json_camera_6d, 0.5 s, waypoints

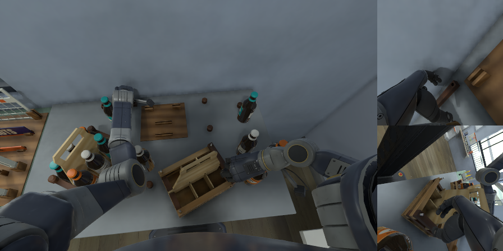R 154 150 636, -15 11 98, -89 42 -18, 30, tips 15 24 125, 24 69 125, 6 69 125, -10 40 66, -22 39 60. L -293 -109 880, -34 40 85, 4 91 -42, 80, tips 15 1 124, 24 -94 125, 6 -94 125, -10 -40 66, -21 -39 59. Base. Head -6 60. Camera 774, 0 -50 -87
{"right": {"position": [0.154, 0.150, 0.636], "rotation": [0.433, 0.900, -0.040, -0.889, 0.420, -0.181], "gripper": 0.030, "thumb": [0.015, 0.024, 0.125], "index": [0.024, 0.069, 0.125], "middle": [0.006, 0.069, 0.125], "ring": [-0.010, 0.040, 0.066], "little": [-0.022, 0.039, 0.060]}, "left": {"position": [-0.293, -0.109, 0.880], "rotation": [0.939, 0.110, 0.327, 0.039, 0.908, -0.416], "gripper": 0.080, "thumb": [0.015, 0.001, 0.124], "index": [0.024, -0.094, 0.125], "middle": [0.006, -0.094, 0.125], "ring": [-0.010, -0.040, 0.066], "little": [-0.021, -0.039, 0.059]}, "base": [0.000, 0.000, 0.000], "head": [-0.100, 1.050]}

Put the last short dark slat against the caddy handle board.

{"right": {"position": [0.154, 0.150, 0.636], "rotation": [0.433, 0.900, -0.040, -0.889, 0.420, -0.180], "gripper": 0.030, "thumb": [0.015, 0.024, 0.125], "index": [0.024, 0.069, 0.125], "middle": [0.006, 0.069, 0.125], "ring": [-0.010, 0.040, 0.066], "little": [-0.021, 0.039, 0.059]}, "left": {"position": [-0.296, -0.090, 0.922], "rotation": [0.938, 0.113, 0.329, 0.038, 0.907, -0.420], "gripper": 0.080, "thumb": [0.015, 0.001, 0.124], "index": [0.024, -0.093, 0.125], "middle": [0.006, -0.093, 0.125], "ring": [-0.010, -0.040, 0.066], "little": [-0.021, -0.039, 0.059]}, "base": [0.000, 0.000, 0.000], "head": [-0.102, 1.049]}
